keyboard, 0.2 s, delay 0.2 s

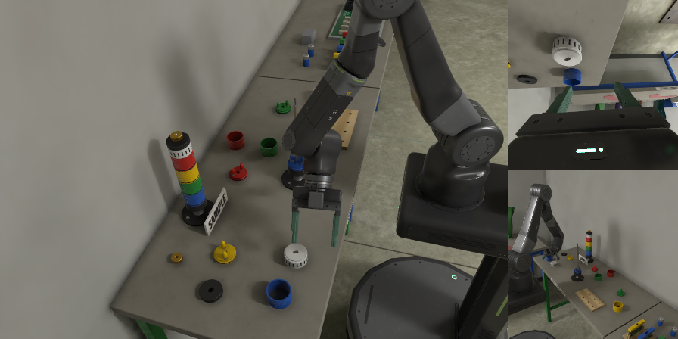R 59 810 603, -14 72 -68, 98 -1 -21, 80. Base. Camera 911, -7 69 72, 99 10 0

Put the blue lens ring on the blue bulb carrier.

> a29 f11 s26 q3
